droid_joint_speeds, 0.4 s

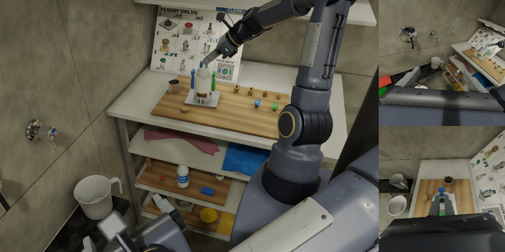R joints 52 3 5 104 39 40 94, 431 -484 188, 70 10 -71, 14 -99 0, 11. L joints 43 -25 -7 124 50 77 81, 309 285 294, 68 -59 -44, -59 -79 17, 110. Torso joints 505. Base. Camera 116 498 707, 29 -72 -63, -93 -36 -1

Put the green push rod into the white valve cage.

[0.01, 0.04, -0.01, 0.04, 0.07, -0.05, -0.10, 1.00, 0.00, 0.00, 0.00, 0.00, 0.00, 0.00, 0.00, 0.00, 0.000, 0.000, 0.000, 0.000]
